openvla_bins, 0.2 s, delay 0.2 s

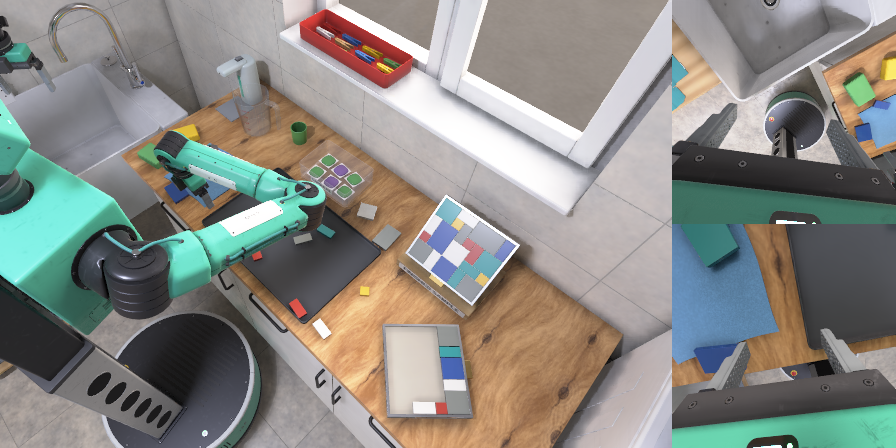R -400 -87 1256, 7 50 87, 67 62 -41, 87. L -854 -379 1180, 0 56 83, 100 -7 5, 110. Base. Camera 1065, 0 -56 -83

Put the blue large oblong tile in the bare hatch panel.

99 119 144 128 130 130 201 128 128 128 128 128 128 255 128 128 128
